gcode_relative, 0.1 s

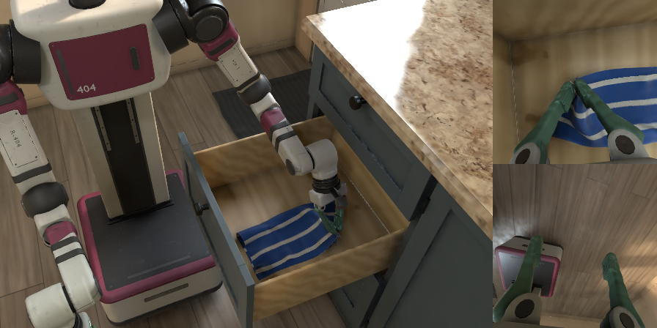R 466 -212 534, 0 0 -100, 0 -100 0, 100. L 371 443 494, 45 7 -89, 16 -99 0, 2. Camera 913 -46 1506, -61 27 -74, 39 92 1

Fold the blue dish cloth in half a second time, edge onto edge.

T2 G91 G1 X0.0 Y0.0 Z0.0 A0.0 B0.0 C0.0 S0.0
